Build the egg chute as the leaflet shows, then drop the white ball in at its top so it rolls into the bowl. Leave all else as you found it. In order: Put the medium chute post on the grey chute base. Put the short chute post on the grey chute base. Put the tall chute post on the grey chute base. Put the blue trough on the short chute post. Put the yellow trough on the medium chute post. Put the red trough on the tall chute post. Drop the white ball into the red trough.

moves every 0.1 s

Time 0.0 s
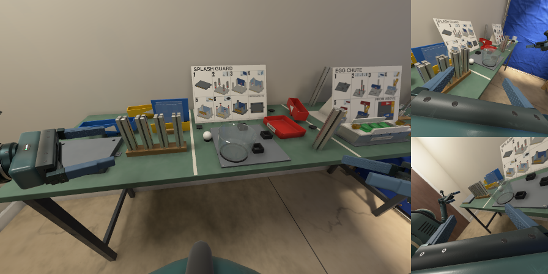C536 R574554298414509550550539578110e601607228 L442553315576522561559513421110e387598233

hold
R500499500 L500499500
R500495500e500495500 L500495500e500495500
R500489500e500489500 L500489500e500489500
R500484500e499483500 L500484500e501483499
R500480500e500480500 L500480500e500480500
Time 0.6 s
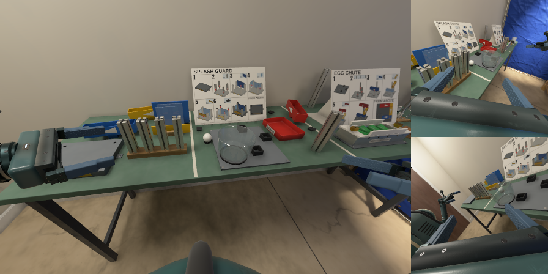C536 R574553298414509550550539578110e601607228 L442553315576522561559513421110e387597233

R500476500e502477501 L500476500e498477502
R500473500e504476502 L500473500e496475504
R500475500e503477502 L500475500e498476502
R500478500e500478500 L500478500e500478500
R500479500e499479500 L500480500e501479499
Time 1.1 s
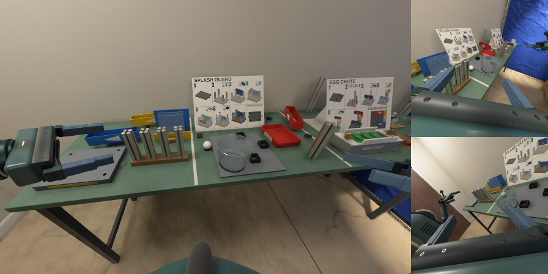C536 R574552298414509550550539578110e602607229 L442551315576522561559512421110e386596234

R500478500e500478500 L500478500e500479500
R500479500e499479500 L500479500e501480500
R500479500e499479499 L500479500e501479500
R500478500e500478500 L500478500e500478500
R500479500e500479500 L500479500e500478499
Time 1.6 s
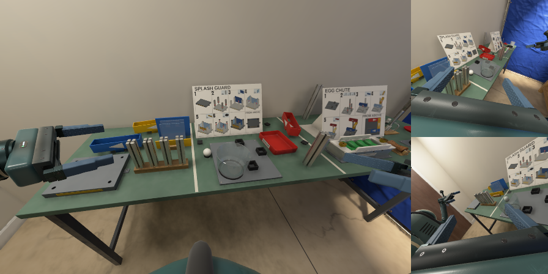C536 R574552298414509550550539578110e602607229 L442551315576522561559513421110e386596234

R500479500e500479500 L500479500e500479500
R500478500e500479500 L500478500e500479500
R500478500e500478500 L500478500e500478500
R500479500e499478500 L500479500e500478499
R500480500e499479499 L500480500e501479499
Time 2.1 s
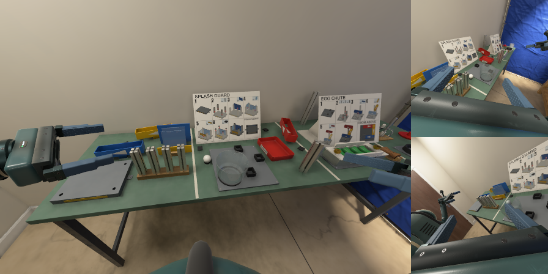C536 R574552298414509550550539578110e602607229 L442551315576522561559513421110e386596234

R500479500e499479499 L500479500e501479500
R500478500e500478500 L500478500e500479500
R500478500e500478500 L500478500e500478500
R500479500e500479500 L500479500e500479500
R500481500e498480499 L500481500e501481499
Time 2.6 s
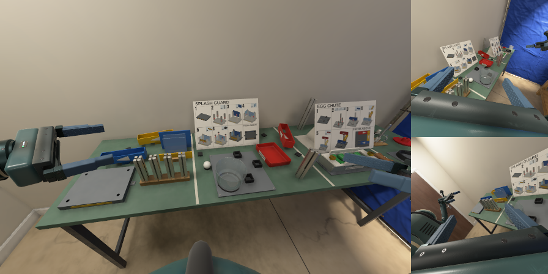C536 R574552298414509550550539578110e602607229 L442552315576522561559513421110e386597234

R500486500e495483497 L500486500e504484496
R500492500e496489498 L500492500e503490496
R500497500
hold
hold
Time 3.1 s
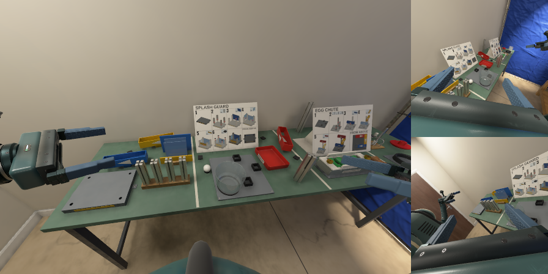C536 R574554298414509550550539578110e601608228 L442554315576522561559512421110e387598233

hold
hold
B503497496
B508493489
B514489481
B519485475
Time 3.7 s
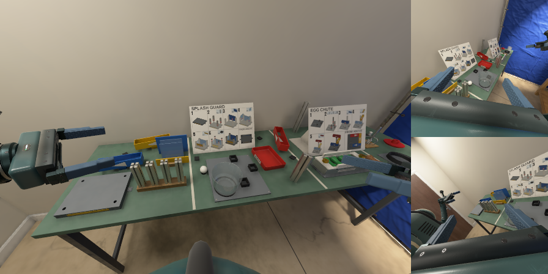C536 R574554298414509550550539578110e601608228 L442553315576522561559513421110e387598233

L501500501 B524481469
B528476462
B531473456
B535470451
B539467447
